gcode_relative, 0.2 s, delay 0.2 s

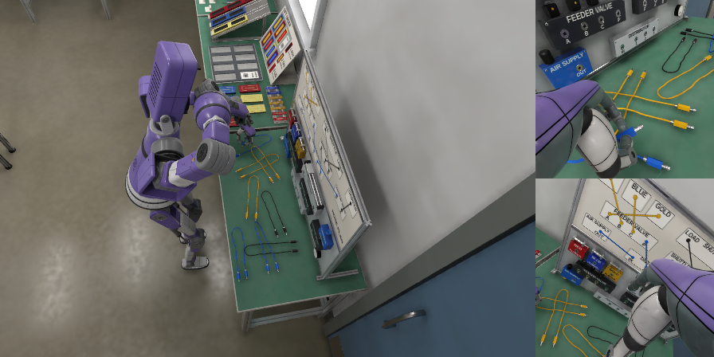R 291 6 504, 0 0 -100, 100 0 0, 72, tips 15 -12 123, 15 106 124, 6 44 74, -10 40 66. L 362 210 77, -27 -33 -91, -86 50 8, 1, tips 19 -34 107, 19 -55 108, 7 -45 63, -10 -43 55. Base. Camera 153 -886 1576, 17 50 -85, 98 -19 8

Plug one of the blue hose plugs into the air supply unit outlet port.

T1 G91 G1 X0.0 Y0.0 Z0.0 A0.0 B0.0 C0.0 S71.6
T2 G91 G1 X8.7 Y-4.3 Z2.8 A0.5 B0.9 C7.5 S0.4
T2 M100 (thumb) 0.9 -1.0 -1.0
T2 M100 (index) 0.1 1.0 -0.1
